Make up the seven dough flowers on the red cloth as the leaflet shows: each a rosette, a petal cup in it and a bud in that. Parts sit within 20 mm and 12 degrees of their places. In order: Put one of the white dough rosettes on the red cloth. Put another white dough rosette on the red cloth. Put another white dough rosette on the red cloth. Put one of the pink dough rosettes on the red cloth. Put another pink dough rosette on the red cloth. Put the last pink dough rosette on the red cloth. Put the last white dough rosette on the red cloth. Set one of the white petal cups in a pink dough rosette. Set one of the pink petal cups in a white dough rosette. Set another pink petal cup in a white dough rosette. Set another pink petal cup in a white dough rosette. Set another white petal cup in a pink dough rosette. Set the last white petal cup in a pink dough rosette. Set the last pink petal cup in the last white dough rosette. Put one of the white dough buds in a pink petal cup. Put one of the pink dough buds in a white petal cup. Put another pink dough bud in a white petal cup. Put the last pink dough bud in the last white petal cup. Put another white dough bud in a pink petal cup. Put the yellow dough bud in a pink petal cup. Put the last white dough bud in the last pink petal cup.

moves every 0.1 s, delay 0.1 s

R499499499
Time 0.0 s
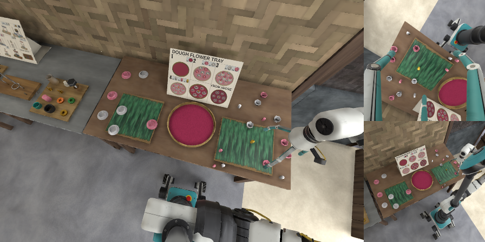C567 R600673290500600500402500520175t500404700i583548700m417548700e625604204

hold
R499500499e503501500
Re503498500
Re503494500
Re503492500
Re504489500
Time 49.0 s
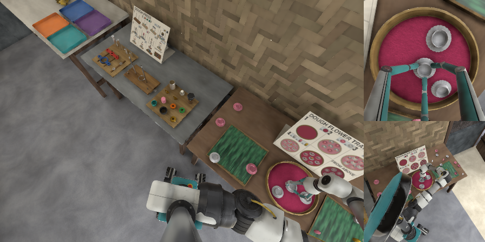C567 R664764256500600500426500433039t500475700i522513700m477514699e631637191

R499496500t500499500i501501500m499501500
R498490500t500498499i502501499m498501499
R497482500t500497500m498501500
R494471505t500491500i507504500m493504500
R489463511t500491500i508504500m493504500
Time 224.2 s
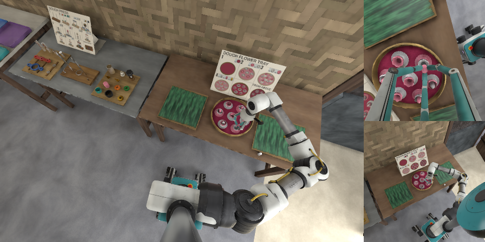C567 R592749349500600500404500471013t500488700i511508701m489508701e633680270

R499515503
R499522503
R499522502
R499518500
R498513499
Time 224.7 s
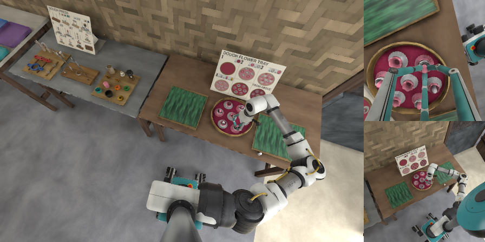C567 R592756350500600500404500472013t500488700i511508701m489508701e632682270

R498507499
hold
Rt500506499m504497499
Ri495497499
hold
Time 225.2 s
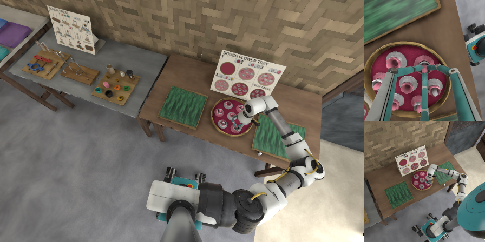C567 R592759350500600501404500471013t500488701i511507701m489507701e632683270

Rt500508497
Rt500504499i498498499m502498499
Rt500499500i500499500m500499500
R499500499i501500500m499500500
Rt500498500i502501500m498501500
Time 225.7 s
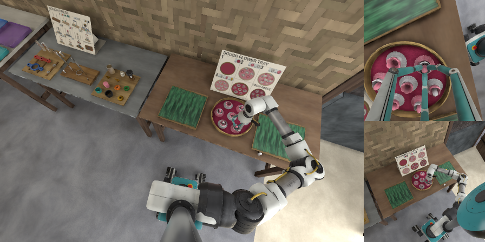C567 R592759350500600501404500471014t500487701i511508701m489508701e632683270

R499496499t500498500i503502500
R499488499t500497500i503502500m497502500
R501477496t500493499i507503499m493503499
R505466491t500490499i509504499m491504499
R512464481t500492499i507503499m493503499
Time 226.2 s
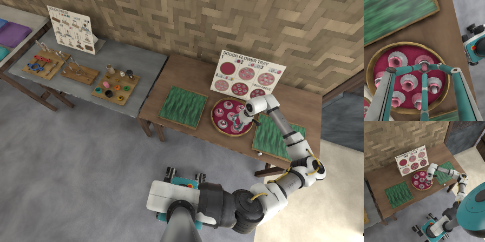C567 R592754349500600501404500471026t500481701i517510701m484510701e632682270

R521469470t500496499i503501499
R528479459499500500500t500500499
R532488454
R534494452m500500499
R533498452
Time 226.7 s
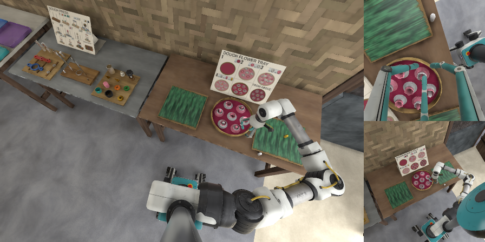C567 R603744335500600501404500472037t500476699i521512699m478513700e639675256

R534499452
R533498452
R534500452
R533503452
R529509458
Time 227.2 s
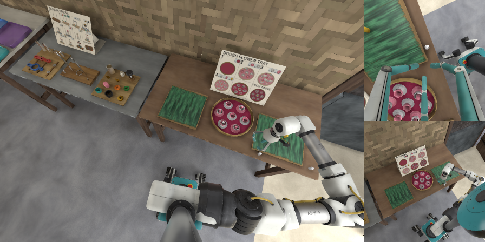C567 R617745315500600500404500471036t500476699i521512699m478513699e643663232

R522516469
R513520481
R505519491
R501514496
hold
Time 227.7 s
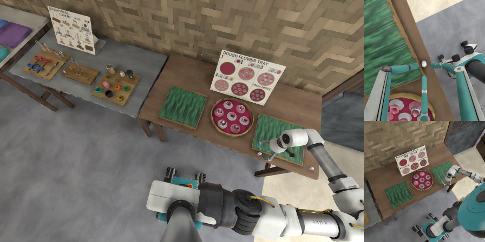C567 R625752305500600500404500471036t500476699i521512699m478513699e643655221

hold
hold
hold
R498506500i499500500
R498514501t500505499i494497499m506497499
R499521501t500502500i498499500m501499500
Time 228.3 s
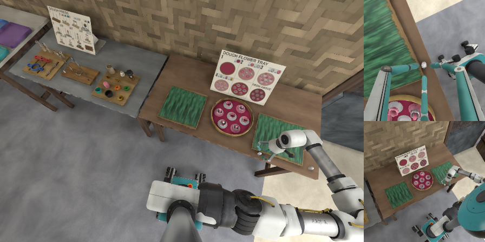C567 R625755305500600500404500471036t500476699i521512699m478513699e643655221

R499522500t500502500i498498500m502499500
R499519500t500505499i493496498m506496498
R499514499t500500501i501500500m500500501
R499508499t500499501
hold
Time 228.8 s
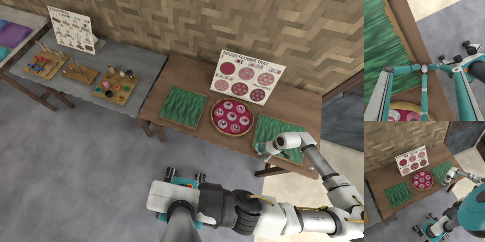C567 R625763305500600500404500471025t500480699i516509698m483510699e643659223

Rt500499500
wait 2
Rt500502501i497499501m503498501
hold
Rt500502501
Rt500504500i497498501m504498500
Rt500504500i497498501m504498500
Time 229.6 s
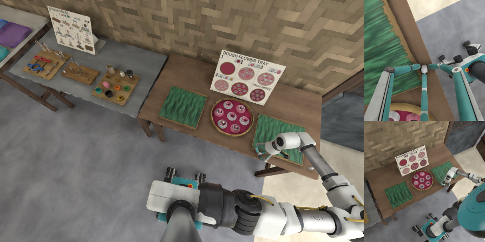C567 R625764305500600500404500471025t500480701i516509700m484509701e643659224

Rt500505500i497498501m505497500
Rt500505500i495497500m505497500
Rt500505499i495497499m505497499
Rt500506499i494497498m506497498
Rt500507499i493496498m507496498
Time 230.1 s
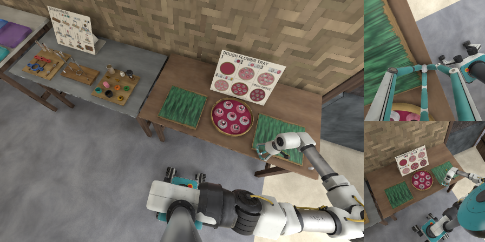C567 R625764305500600500404500471014t500486701i512507701m489506701e643659224

Rm507496497
Rt500508498
Rt500508497i493495497m507495497
Rm506494497
R498494500
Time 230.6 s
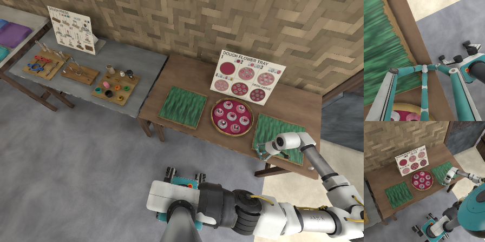C567 R625764305500600500404500471013t500488701i512508701m490507701e643659224

R498484500
R499474500
R499467499
R499471498
R498481499
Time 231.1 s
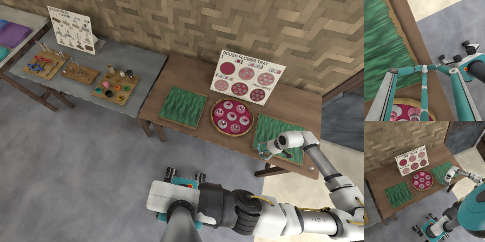C567 R625757305500600500404500472013t500488701i512508701m489506701e643657222

hold
hold
hold
R497488504
R494478511500499500500
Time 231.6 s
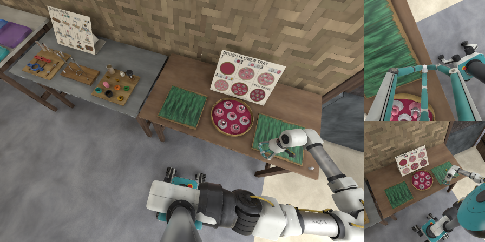C567 R625752305500600500404500471013t500488701i512508701m489506701e643655221

R487475525500498499500
R480480539
R475488552500498500500e500532551
R472494559500498500500e496533561
R471497562e492531565
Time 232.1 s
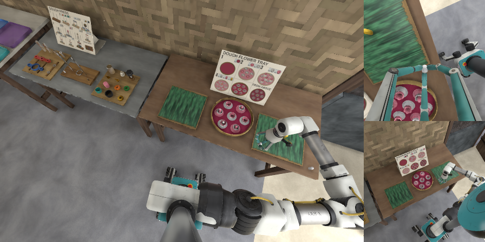C567 R618745319500600500405500469013t500488701i512507701m489506701e643663232

R469498562500498499500e487529567
R469499562500498499500e483525566
R469498563
R470499562501498500500
R470499562501498500500
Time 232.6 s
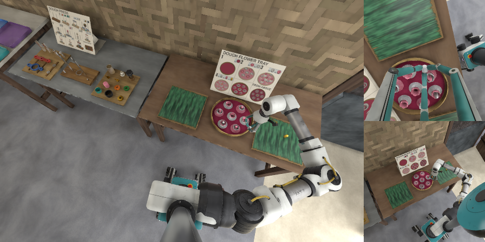C567 R606745346500600499406500467013t500488701i512507701m489506701e638675260

R470499562
R470498562501498499500
R470498562501498499500
R470499561501498499500
R471499559501498499500
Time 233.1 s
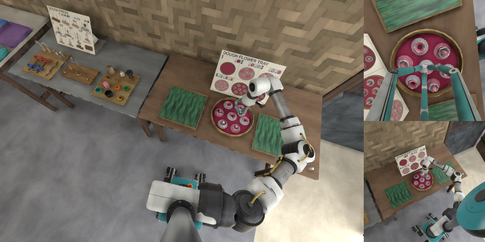C567 R594745373500600499407499464013t500488701i512507701m489506701e624679287

R473500555501498499500
R477502546501498499500
R482505535501498500500
R489509521
R495511509
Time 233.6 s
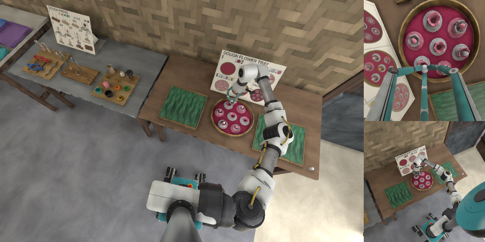C567 R585746394500600499408499461013t500488701i512507701m489506701e606676306

R499508502
R499504499502500499500
hold
hold
R499498499500500500500
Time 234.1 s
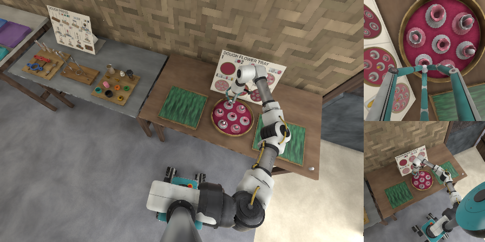C567 R584749395501600500408501461013t500488701i512507701m489506701e604678308

hold
hold
hold
R499507500
R500515500
R500521500
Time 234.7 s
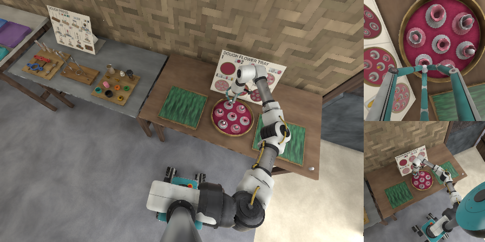C567 R584750395500600500408500461013t500488701i512507701m489506701e604678308

R499521500
R499517499
R499513498
R499507498
hold
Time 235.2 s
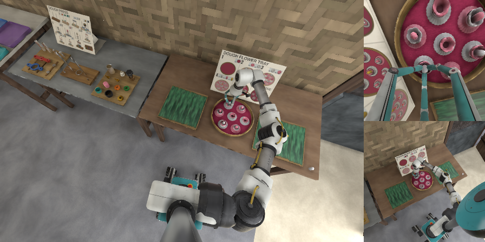C567 R584758396500600500408500461013t500488701i512507701m489506701e602681308

R499501499t500506499i496497499m506495498
Rt500507498
hold
Rt500508498
Rt500504499i498498499m503498499
R499500499t500499500i500499500m500499500
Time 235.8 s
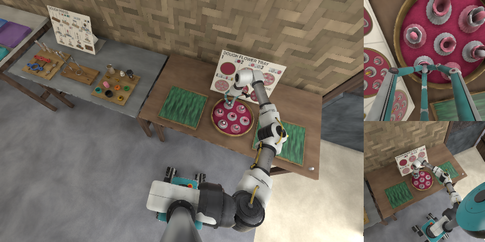C567 R585759396500600500408500461013t500488701i512508701m489506701e602681308

Ri501500500m499500500
Rt500498500i501501500m498501500
R499496499t500498500i502501500m498501500
R499488499t500497500i503502500m497502500
R502477497t500491499i507504499m493504499
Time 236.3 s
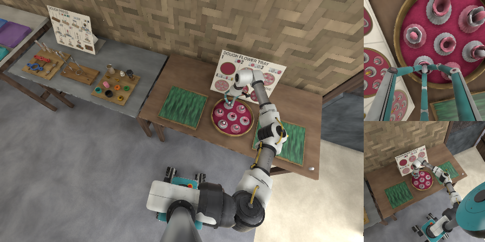C567 R584758396500600500408500461017t500486701i513508701m487507701e602681308

R507465493t500489499i509505499m491505499
R519463485t500492499i506503499m493504499
R532468475m497502500
R545479468
R551489463t500501500i500499500
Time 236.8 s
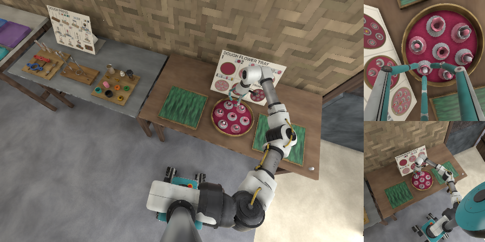C567 R592746390501600500408501461037t500475700i521513700m478513700e610677303

R553495461
R553497461
R553498461
R553499461
R553499461
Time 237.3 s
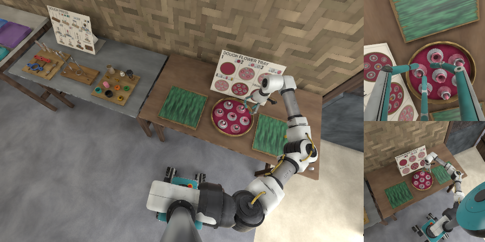C567 R615744374500600500408501461036t500476700i522512699m479513700e625676287

R553499461
R553498461
R553498461
R553498461
R553498461
